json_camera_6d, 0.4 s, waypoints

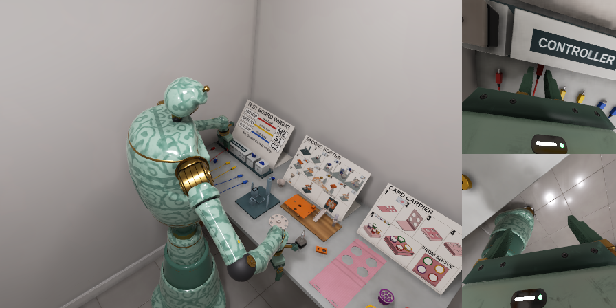R 179 493 1370, -2 78 63, 33 60 -73, 110. L -25 -50 2038, 13 68 72, 63 50 -59, 22. Base. Camera 1300, 2 -78 -63
{"right": {"position": [0.179, 0.493, 1.370], "rotation": [0.943, -0.189, 0.273, 0.331, 0.597, -0.730], "gripper": 0.110}, "left": {"position": [-0.025, -0.050, 2.038], "rotation": [0.761, -0.536, 0.365, 0.634, 0.498, -0.591], "gripper": 0.022}, "base": [0.000, 0.000, 0.000]}

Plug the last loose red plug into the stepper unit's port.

{"right": {"position": [0.179, 0.493, 1.369], "rotation": [0.943, -0.190, 0.272, 0.331, 0.598, -0.730], "gripper": 0.110}, "left": {"position": [-0.123, -0.079, 2.059], "rotation": [0.752, -0.547, 0.368, 0.653, 0.538, -0.533], "gripper": 0.022}, "base": [0.000, 0.000, 0.000]}
